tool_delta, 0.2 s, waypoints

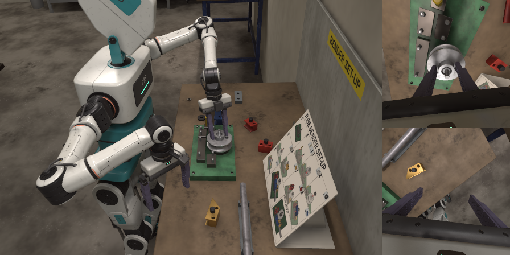R -119 830 752, 0 100 0, -78 0 -63, 128. L 65 935 1174, 9 97 -23, 94 0 35, 51. Base. Camera 1038, -3 60 80, 100 6 0

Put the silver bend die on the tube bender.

R501500500 L500499502500501500507 B500500500
